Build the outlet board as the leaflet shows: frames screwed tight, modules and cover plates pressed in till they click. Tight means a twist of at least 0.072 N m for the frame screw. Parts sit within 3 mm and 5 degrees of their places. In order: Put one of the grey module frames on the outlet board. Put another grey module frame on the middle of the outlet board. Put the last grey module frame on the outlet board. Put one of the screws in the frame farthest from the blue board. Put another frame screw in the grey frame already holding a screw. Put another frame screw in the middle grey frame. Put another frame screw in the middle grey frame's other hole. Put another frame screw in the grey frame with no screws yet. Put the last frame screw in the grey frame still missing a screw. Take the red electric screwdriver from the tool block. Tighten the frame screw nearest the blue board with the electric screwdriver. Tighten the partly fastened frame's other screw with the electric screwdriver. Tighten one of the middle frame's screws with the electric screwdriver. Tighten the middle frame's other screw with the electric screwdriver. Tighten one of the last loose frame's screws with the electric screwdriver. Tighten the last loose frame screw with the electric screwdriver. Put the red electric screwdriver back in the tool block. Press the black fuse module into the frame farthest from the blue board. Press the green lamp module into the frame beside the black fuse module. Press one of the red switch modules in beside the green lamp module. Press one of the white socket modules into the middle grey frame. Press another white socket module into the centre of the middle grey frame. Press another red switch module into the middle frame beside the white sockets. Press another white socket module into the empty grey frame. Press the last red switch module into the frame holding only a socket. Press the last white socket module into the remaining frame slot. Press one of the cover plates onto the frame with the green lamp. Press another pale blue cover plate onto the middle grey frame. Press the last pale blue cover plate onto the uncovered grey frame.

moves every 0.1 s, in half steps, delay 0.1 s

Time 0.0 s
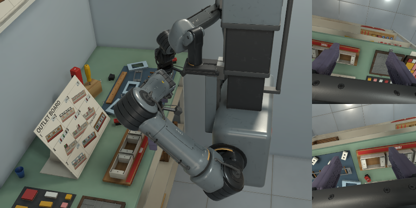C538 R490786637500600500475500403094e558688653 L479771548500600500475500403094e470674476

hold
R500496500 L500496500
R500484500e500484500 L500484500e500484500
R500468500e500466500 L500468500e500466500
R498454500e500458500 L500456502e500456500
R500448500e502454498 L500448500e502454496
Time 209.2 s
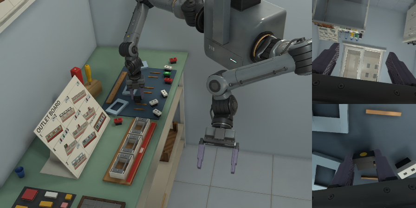C538 R449839703501600500600499500042e472716752 L525743479477550416596500473094e595665514

hold
hold
R502506500
R502508500
R502510498
R502512498
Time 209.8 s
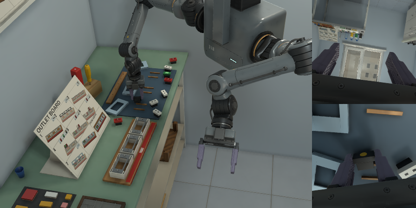C538 R449839703500600500600500500042e471716751 L525743479477550417596500473094e595665514

R502512498
R502512498
hold
hold
hold
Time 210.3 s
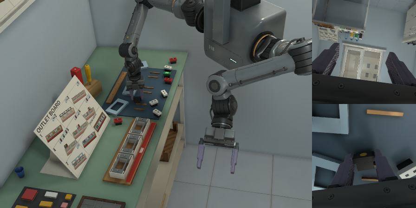C538 R449839704500600500600500500042e471717751 L525743479477550417596500473094e595665514

R502510496502500498515
R502510496502500498513
hold
hold
hold
hold
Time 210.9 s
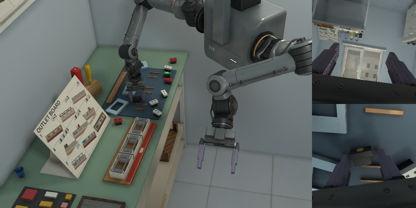C538 R450841703501600501600499500055e470717750 L525743478477550416596500473094e596665514

hold
hold
R500492500
R500484500
R500476502
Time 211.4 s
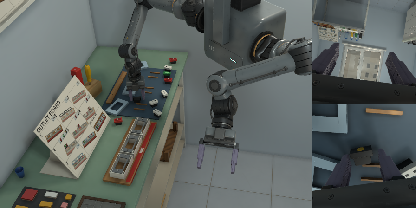C538 R449839703501600501600499500055e470717750 L525743478477550416596500473094e596665514

R500468502500500500505
R500468504496500500500
R501474508492500501500
R501484510484500500500
R499492506474500499505
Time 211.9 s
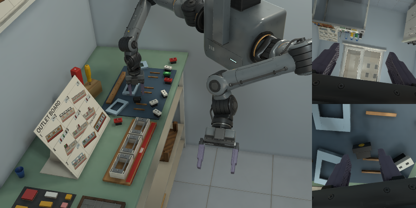C538 R450832704501600496600499500056e476714755 L525743479477550417596500473094e596665514

R499496508470500499497
R501496510468500501500
R501496510466500501500
R499496510466500501500
R499498508466500501500
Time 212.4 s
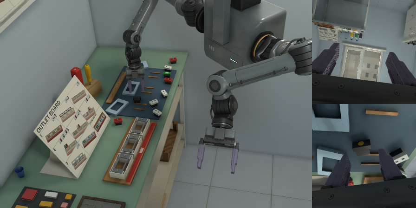C538 R450831707501594467600499501057e487709763 L525743479477550417596500473094e596665514

R499498506468500501500e519504510
R500498504470500501500
R498500502472500501500
R500508502482500500500
R502514500490500499500
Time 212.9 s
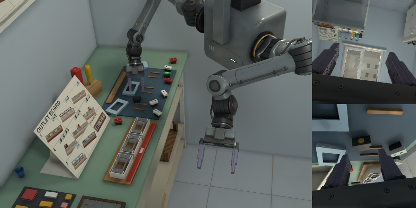C538 R449830708501581442600500501057e491710765 L525743479477550416596500473094e596665514

R502510500
R500504500
hold
hold
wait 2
R500492498504502500503
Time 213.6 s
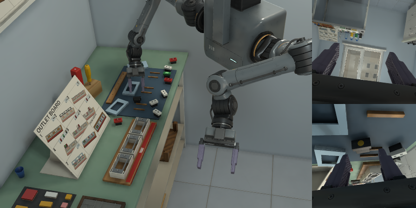C538 R449832708501580440600499501057e489711764 L525743479477550416596500473094e595665514

R501484494510504499500
R504490480518506498500
R506498464526510497500
R506502454530510497495
R505502452532510497500
